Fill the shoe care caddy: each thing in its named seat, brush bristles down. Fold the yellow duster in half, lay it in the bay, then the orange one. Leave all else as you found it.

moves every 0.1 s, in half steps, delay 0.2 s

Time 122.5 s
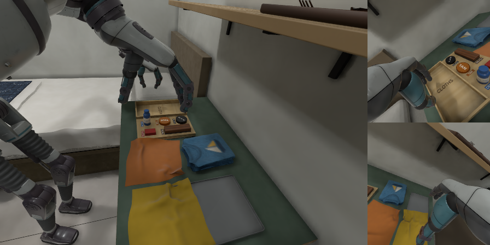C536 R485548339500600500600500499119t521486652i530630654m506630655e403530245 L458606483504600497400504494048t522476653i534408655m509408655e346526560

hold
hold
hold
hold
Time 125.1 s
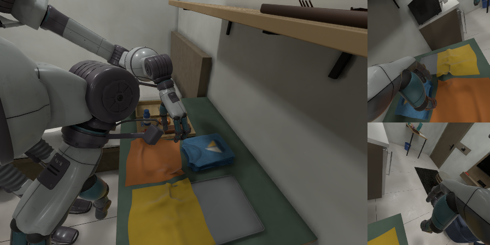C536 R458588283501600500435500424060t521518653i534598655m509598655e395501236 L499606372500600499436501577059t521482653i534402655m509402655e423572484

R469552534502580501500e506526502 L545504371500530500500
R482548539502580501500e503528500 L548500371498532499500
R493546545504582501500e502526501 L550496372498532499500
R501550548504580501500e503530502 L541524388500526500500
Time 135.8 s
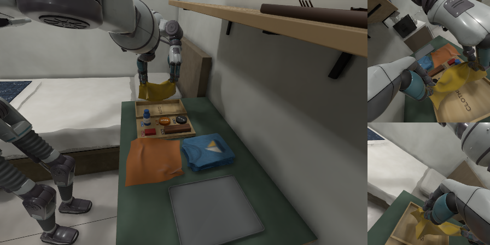C536 R451593473499600500475500597000t522546653i534562655m508561654e450501343 L491593483500600499474501597000t522451653i533434655m509435654e384527549

R483556611e478648584 L482552612
R489560590e467644570 L486556590
R494574558e462642546 L489572560
R503576512e466628509 L500574513
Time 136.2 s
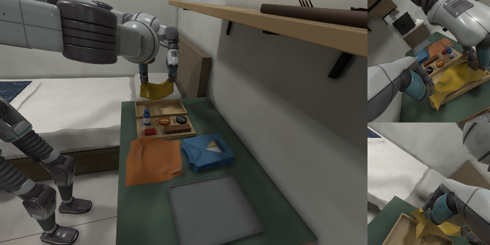C536 R448604495499600500474499597000t522546653i534562655m508561654e446528361 L488604505500600498474502597000t522451653i533434655m509435654e378528552

R512566471e475600471 L509564472
R519550442 L517544445
R518540433 L517538435
R516536437 L516534437e529516482
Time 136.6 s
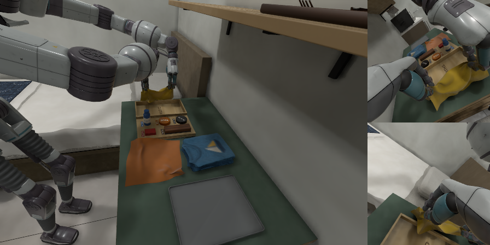C536 R449617493500600501475499597000t522546653i534562655m508561654e441548358 L489617503500600499474501597000t522451653i533434655m509435654e381533549

R515534441 L515532441
R512536444 L514532445
R513532447 L513532447
R512532451 L514532453
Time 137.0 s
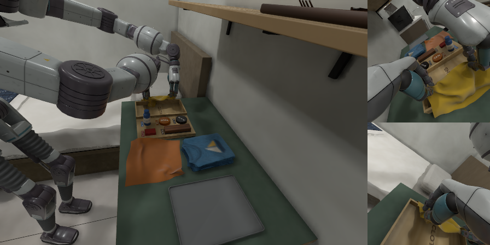C536 R452624481500600501474499597000t522546653i534562655m508561654e441552346 L492624490500600499475501597000t522451653i533434655m509435654e387537545

R511530453 L514530455
R508532456499500502500 L512530458
R509532459 L513530460
R509530459 L513530460e523514480
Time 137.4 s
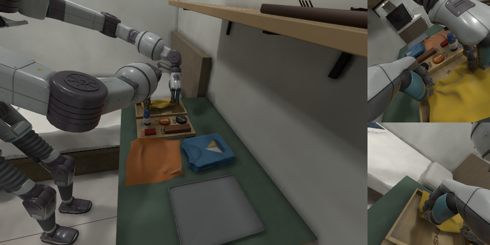C536 R455631471500600501475499597000t522546653i534562655m508561654e440555338 L495631481500600499475501597000t522451653i533434655m509435654e391542541

R509528459 L513530460
R506522469 L510520470
R503512487 L504512485
hold
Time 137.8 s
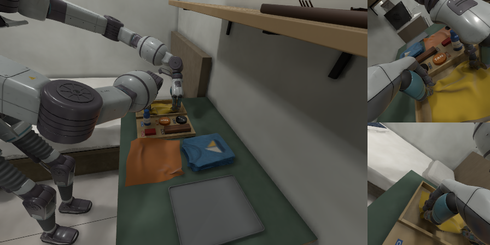C536 R456637463500600501475499597000t522546653i534562655m508561654e438558332 L498637472500600499474501597000t522451653i533434655m509435654e396545537

hold
L499500502
hold
hold
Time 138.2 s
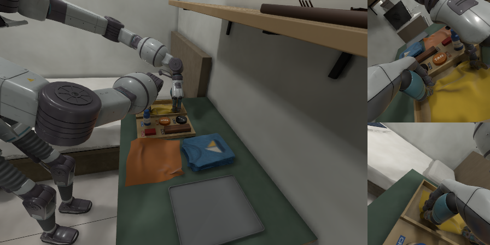C536 R456637463500600501474499597000t522546653i534562655m508561654e438558332 L497637473500600499474501597000t522451653i533434655m509435654e396545537

R501500498t501515495i497492497m500494497 Lt501486495i499508497m499506497
R501500496t500507497i499501499m500503498 L500500497t500496498i500500499m500498499
R502496494t500496500i500512501m501513500 L502496494t499507500i500491500m500489500
R502492491t500491500i501516500m500515500 L503492490t499512501i500487500m500486501
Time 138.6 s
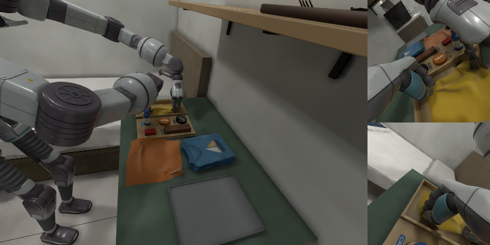C536 R457637462500600501475499597000t522546653i534563655m509562654e438558332 L497637472500600499474501597000t522451653i534434655m509435654e396545537

R503488490t500488501i500515500m500515501 L504488488t499514501i500487500m500487501
R503484487t500493501i499508500m500508501 L503484487t500508501i500493500m500494501
R503476487i499502500m500503501 L503476490i500498500
R503470490 L503468490
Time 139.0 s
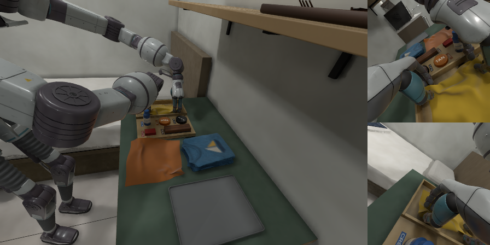C536 R457634460500600501475499597022t522537653i534579655m509579654e439557329 L498635470500600499474501597023t521463653i534420654m509420654e397545536

R502458494 L502458494t500499500m500501500
R501448498 L500448497e499474512
R500434500 L500436500e497468513
R498426496 L500432493e499470512
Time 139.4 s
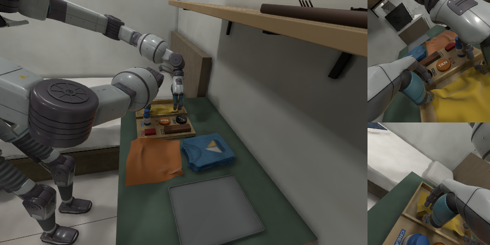C536 R458626459500600501475499597023t522536653i533579655m509580655e440553326 L498626469500600499474501597023t521463653i534420655m509421655e397541538

R502414471 L503436460e510478500
R501418440500502500500 L503450420500502500500e527488485
R505446401502504501500 L505470385500504500500e541500469
R504480372500504503500 L504488370500504500500e552510459
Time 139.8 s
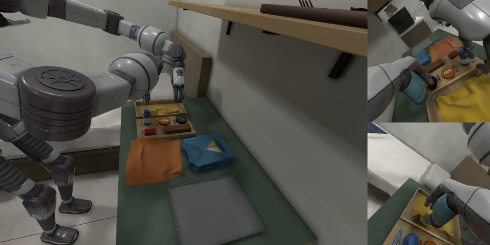C536 R457610453501600501475499597023t522536653i533579655m509580655e443544319 L499614461500600499475501597022t521463653i534421655m509421655e398536538

R504502360500504503500 L504502367500504500500e555514451
R504502360499504502500 L505500368500504500500e557514445
R504498362499504502500 L507496369500504500500e559512439
R502502363499504502500 L502502368500504500500e560514435
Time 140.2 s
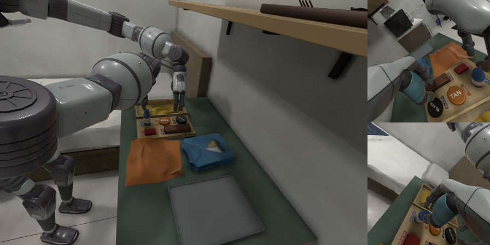C536 R459607426501600502478499598023t522536653i533579655m509580655e436541293 L500612434500600499478501597022t521463653i534421655m509421655e410538528

R503502361499504502500 L502500368498504499500e557512432
R504502360499504502500 L504498367498504499500e556510427
R502504358499504502500 L504502367500504500500e556512420
R502512366499504502500 L504506370500504500500e553514417
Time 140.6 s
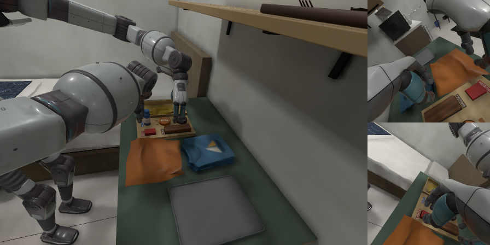C536 R459606398501600502481499598023t522536653i533579655m509580655e424539270 L500612407500600499481501598022t521463653i534421655m509421655e422541514

R501542393 L503522387498504499500e544520423
R501576426499502502500 L502544411e529526432
R501588463 L499562452
R503570490 L504556485
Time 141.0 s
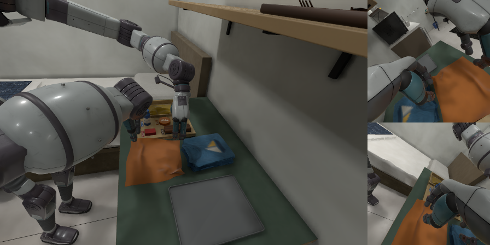C536 R459617374500600502483498599023t522536653i533579655m509580655e411540255 L501618381499600499483500599022t521463653i534420655m509421655e432545497

R500542503 L502540504
L498516503
hold
hold
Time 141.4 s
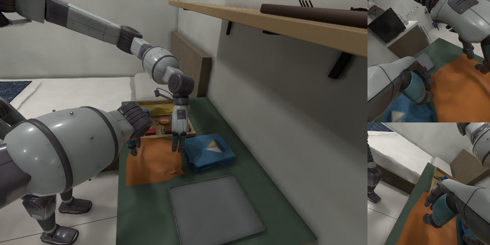C536 R460625374500600501483499599023t522536653i533579655m509580655e410544256 L501625381500600499483501599022t521463653i534421655m509421655e431549494

hold
hold
hold
R500500500
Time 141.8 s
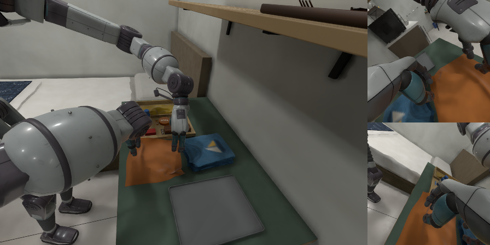C536 R460624374500600501483499599023t522536653i533579655m509580655e410544256 L501625381500600499483501599022t521463653i534420655m509421655e431549494

R497508500t500498500i500503500m500502500 L498508499500502500500t500503500i500497500m500497500
R496520502500502500500t500494500i500506500m500506500 L497520498t500507500i500494500m500493500
R495530506500504500500t500491500i500509500m500509500 L494530495500504500500t500510500i500491500m500490500
R495532506500504500500t500489500i500511500m500511500 L495532496t500511500i500489500m500489500
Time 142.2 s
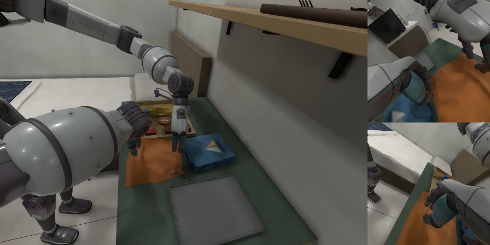C536 R459627374500600501484499599030t522533654i533583655m509583655e410545256 L501627380500600499484501599031t521467653i534416655m509416655e431550494

R495532506t500489500i500511500m500511500e502508504 L495532496500504500500t500511500i500489500m500489500
R494532505500504500500t500490500i500510500m500510500 L495532496t500510500i500491500m500491500
R494534505 L494534495500502500500i500494500e500510490
R495536504 L495534496500502500500
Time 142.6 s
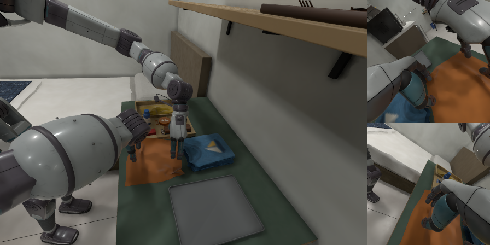C536 R458633375500600501486499599054t522521654i533595655m509595655e410547257 L500633380500600499486501599054t521479653i534405655m509404655e430554492

R498538503 L497536498
R499540502 L497540500
R500530500 L500530503
R501514498 L500514500
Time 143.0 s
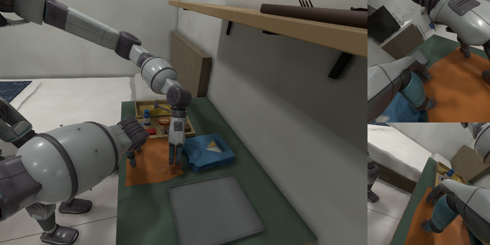C536 R457641376499600501487499599060t521518654i533598655m509598655e410551259 L499641379499600499487501599060t521482653i534402655m509402655e430557490

L500506500
hold
Rt499500500 Lt501500500m500499500
Rt500506500i500496500m500496500 Lt501494500i500504500m500503500
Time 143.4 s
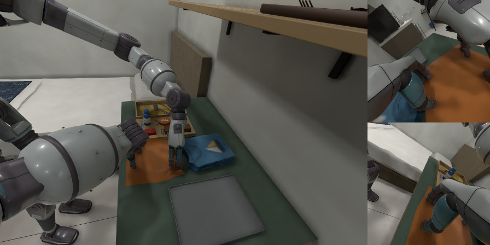C536 R458641376500600501487499599060t522518653i533598655m509598655e410551260 L499642379500600499487501599060t521483653i534402655m509402654e430558489

R501506498t500509500i500493500m500493500 L502504501t501490500i500507500m500507500
R501504498t500513500i500490500m500489500 Lt501487500i500510500m500510500
Rt500499500i500488500m500499500 L500504500i500511500m500512500
Ri500488500m500504500 Lt500501499i500511500m500511500
Ri500488500 Li500511500m500511500
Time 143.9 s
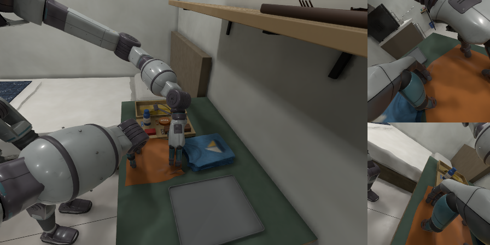C536 R458641376500600501487499599048t522522654i533591655m509591655e410551260 L499642380500600499487501599048t521478654i534410655m509410654e430557489

Rt500506499i500497499m500496499 Li500511500m500511500
Rt501517497i499494497m500489498 Lt500498500i500507500m500504500
Rt502526495i498490496m499485497 Lt501486499i499505498m500503498
Rt502527494i499489497m499487497 Lt500497500i499503499m500502500
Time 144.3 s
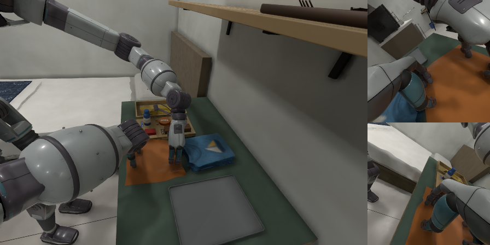C536 R458641377500600501487498599047t522522653i534585655m509593654e410551259 L499642379500600498487502599038t521480653i534421656m509423655e430558489

Rt501519496i499490498m500491498 Lt500497500m500505500
Rt500511498i500491499m500493499 Lt500501501i500499501
R501502498t500507499i499493499m500494499 Lt500492499i500503499m500502498
Rt500506499i500493499m500494499 L499506502t501482497i499509498m499506497
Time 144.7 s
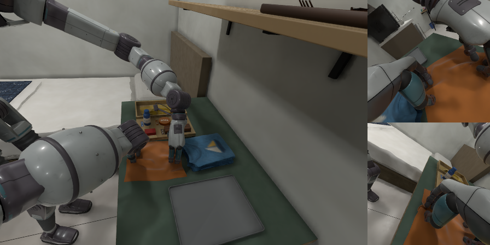C536 R458642376500600501487499599005t523549648i532572652m509578651e410551260 L499642379500600499487501599028t522473653i533424655m509427654e430558489

Rt501506498i499493499m500494499 Lt502472493i498514495m499510495
Rt501506499i499493499m500494500
Rt501507498i499492498m500495500 Lt501484496i499509498m500508498
Rt501508498i499491498m500495500 Lt501489497
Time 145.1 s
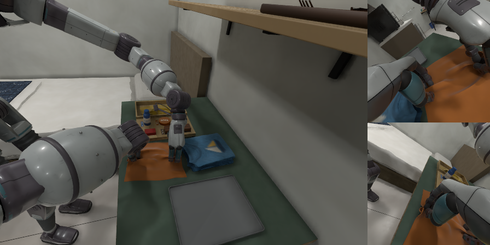C536 R458642376500600501487499599000t523554648i532567652m509570650e410551260 L499642379500600499487501599000t523454649i532434652m508435651e429558489

Rt501508497 Lt501488496i499507498m499507498
Rt501507498 Lt501487496i499509498m499508498
Rt501505499i499492498m500499500 Lt500489497i499508498m499507498
Rt501504499i499493498 L500502500t500490497i499507498m500506498
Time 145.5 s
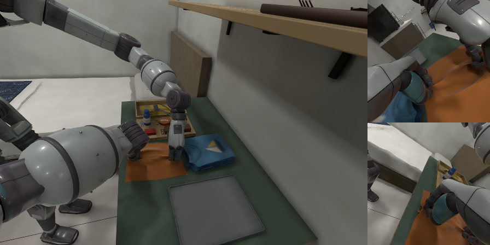C536 R458642376500600501487499599000t522554649i533566653m509566651e410551260 L499642379500600499487501599000t523454650i533435653m508437652e429558489

R498500499t501505499i499493498 L500502500t500488497i499507498m500506498
Rt501506498i499493498m500498500
L500500500i498507498m499507498
R500492500t501507498i499492498m500498500 L500492500t500487496i498508497
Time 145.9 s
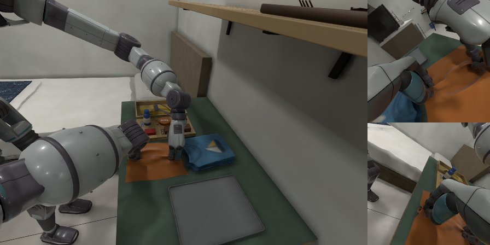C536 R458642376500600501487499599000t522553650i533565654m509566651e410551259 L499642379500600499487501599000t523455651i533436654m509438653e429558489

R500476500i498492497m500498499 L500476500m499507497
R502462501t501508498m500497499 L500462500t500486496m499507497
R502456501i498492497 L500456500
R499458502t501509497 L500458500i498508498e507474510
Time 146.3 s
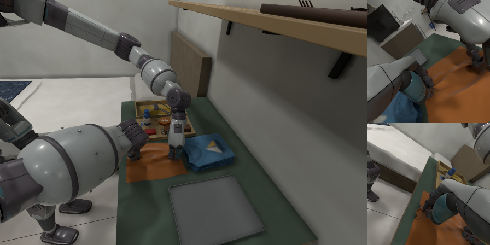C536 R458638376500600501487499599000t522553650i533563654m509565652e410549258 L499639379500600499487501599000t524455652i533437654m509440653e430556491

R502460501t499495503i500498501m500502503 L498458499i498509497
R502470501t499497503i500501501m500500503 L498470499t500486495m499507496
Rt499499502 L498488499t500485495i498509497
Rt500502500i499499499m500499500
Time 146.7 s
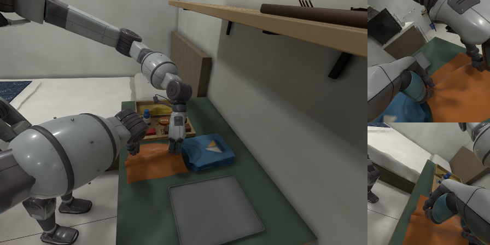C536 R458630376500600501487499599000t522550652i534564655m509565653e410546257 L499630379500600499487501599000t524455652i534437654m508440653e431552493

Rt501505498i500500499m500498499 L502500501
R500500500t501507498i500500499m500497499 Lm500507497
Rt502510497i500499499m500496498
Rt502513496i499498498m499495498 Li497509496
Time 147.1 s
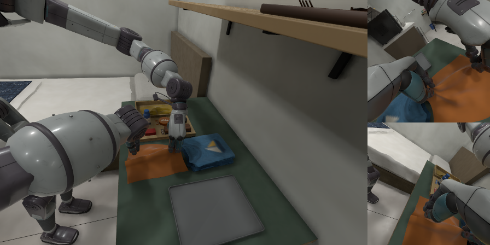C536 R458629376500600501487499599000t521549653i533561654m509564654e410546257 L499629379500600499487501599000t524455652i534438655m508441653e431551493

Rt502509497i500499499m499497498 Lt499484495
Rt502508498i500500499m499498499
Rt502508497i500500499m500498499
Rt502511497i500499499m500497499
Rt502509497
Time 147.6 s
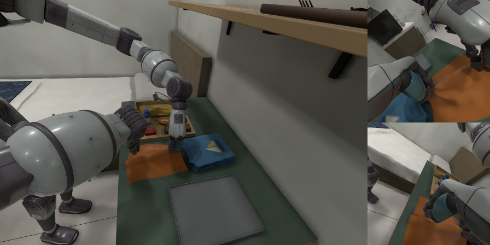C536 R458629376500600501487499599000t520550653i533560654m509563654e410546257 L499629379500600499487501599000t525455653i534437655m510442654e431551493

Rt502510497i500499499
Rt502507498i500500499m500498499
Ri500500499
Ri500500499
Rt501507498i500501499m500499499
Ri500501499
Ri500501499
Rt502508498i500500499m500498499
Ri500500499
Rt502507498i500500499
Rt501505498i500501499m500499499
Ri500502500
Rt501507498i500501499m499498499
Rt502513496i499498498m499495498
Ri499498498
Rt502510497i500499499m500497499
Rt502508497i500500499m500498499
Rt502508498i500500499
Ri500500499
Rt502510497i500499499m499497499
Rt502506498i500501499m500499499
Ri500502500m500499500
Rt502507498i500501499m500498499
Rt502509497i500500499m500497499
Ri500500499
Rt502508498i500500499m500498499
Rt502509498i500500499
Rt502508498i500500499
Rt501504499i500502500m500499500
Rt501502499i500503500m499500500
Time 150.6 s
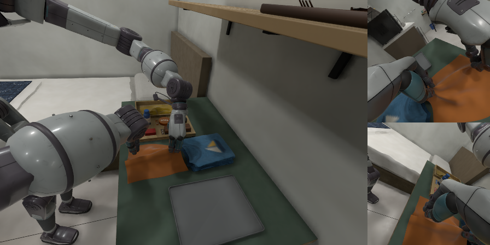C536 R458629376500600501487499599000t520549653i533560654m509563654e410546257 L499629379500600499487501599000t525455653i534437655m509442653e431551493

hold
Rt501504499i501502500
Rt502509497i500500499m500497498
Rt502510497i500499499
Rt502509497i500500499
Rt502511497i500499499m500497499
Ri500499499
Rt502509497i500500499
Rt502504499i500502500m500499500
Ri500502500
Rt502505498i500502499m500499499
Rt501504499i500502500m500499499
Rt501506498i500500499m500498499
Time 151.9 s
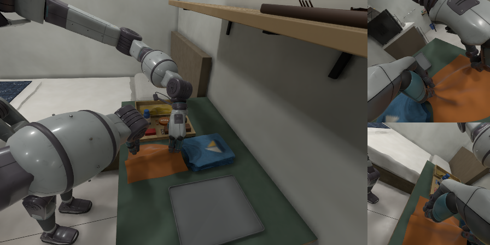C536 R458629376500600501487499599000t520550653i533560654m509563654e410546257 L499629379500600499487501599000t525455653i534437655m509442653e431551493

Rt503517494i498493497m499492496
Rt502515495i498493497m499493497
hold
Rm499494497
Rt502512496i499495498
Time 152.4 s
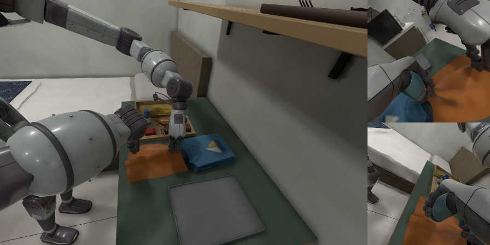C536 R458629376500600501487499599000t521553653i533563654m509563654e410546257 L499629379500600499487501599000t525455653i534437655m509442653e431551493

Rt502511496
hold
hold
Rt502512496
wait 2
Rt502511496
R501502496t502509497i499497499m500497498 L500508500
R507506488t501496499i500506500m500507500 L500524500
R507508485t501486501i501514501m501522503 L500540500
R504506491500502500500t501480501i501522500m501526502 L500544500
Rt500479501i500519501m500516500 L498536499
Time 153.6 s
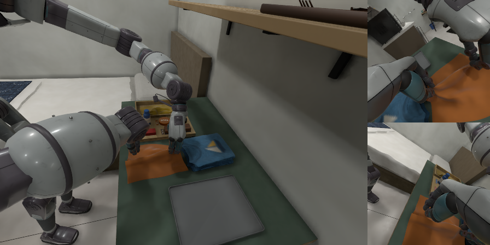C536 R459630374500600501487499599000t522549652i534569654m509571655e409546256 L499634379500600499487501599000t525455653i534437655m509442653e430554492

Ri500512500m499506498 L498518499
hold
Rt500497500
hold
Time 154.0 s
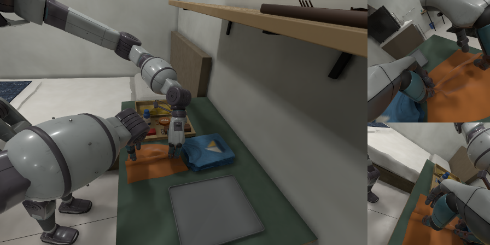C536 R459630374500600501488499599038t522529653i534588655m509588654e409546256 L499638379500600499487501599000t525455653i534437655m509442653e430556491

hold
hold
R500520500
R500538500
R498546499e503516510
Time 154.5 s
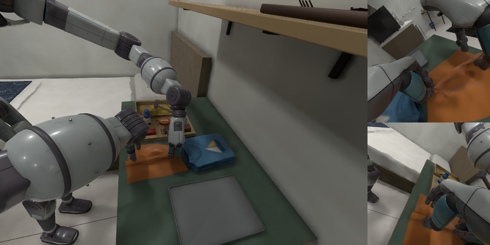C536 R459631374500600501488499599040t521528653i534588655m509588654e409547256 L499638379500600499487501599000t525455653i534437655m509442653e430556491

R503540500
R502536501
R499530502
R500518500
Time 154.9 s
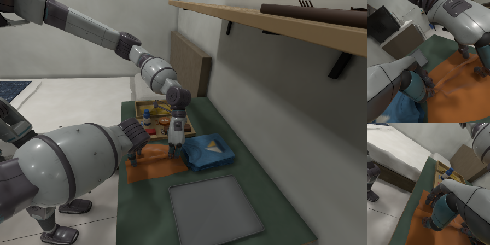C536 R459640374500600501488499599040t521528653i534588655m509588654e409550258 L499638379500600499487501599000t525455653i534437655m509442653e430556491

hold
hold
Ri499500500
Rt500502500i499498500m500499500
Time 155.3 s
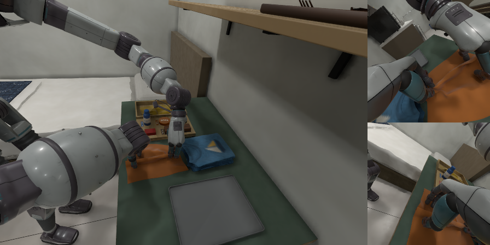C536 R459641374500600501488499599040t522527653i534588655m509588654e409551259 L499638379500600499487501599000t525455653i534437655m509442653e430556491

R498506499t500505500i500494500m500495500
R500504497t500509500i500491500m500492500
Rt500512500i500487499m500490500
Rt500513499i500487499m500489500
Rt500514499i500494500m500494500
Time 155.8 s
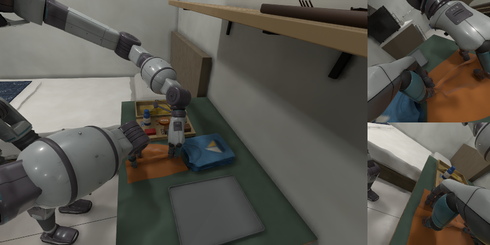C536 R459641374500600501488499599032t521530654i534582655m509582654e409551258 L499638379500600499487501599000t525455653i534437655m509442653e430557491

R499506504t500508499i500496500m500495500
Rt500507499m500497500
Rt500508499
R499508502
